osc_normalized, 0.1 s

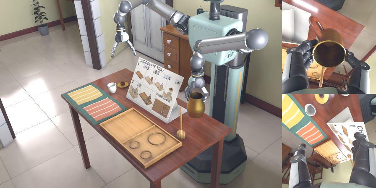R 511 -368 1080, 9 15 -98, -86 50 0, 126, tips 0 -75 145, 23 74 147, 0 74 147, -23 74 147. L 410 199 950, -1 -1 -100, -31 95 -1, 72, tips 0 45 145, 23 -38 146, 0 -44 147, -23 -38 146. Base. Camera 1450 1164 1883, -48 -70 -53, -79 60 -8

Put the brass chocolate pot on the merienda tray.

[0.000, 0.000, 0.000, 0.000, 0.000, 0.000, -1.00, 0.000, 0.000, 0.000, 0.000, 0.000, 0.000, 0.000, 0.000, 0.000, 0.000, 0.000, 0.000, 0.080, -0.033, 0.091, -0.001, -0.007, -0.162, 0.09, 0.000, 0.000, 0.000, 0.000, 0.000, 0.000, 0.000, 0.000, 0.000, 0.000, 0.000, 0.000, 0.000, 0.000, 0.000]
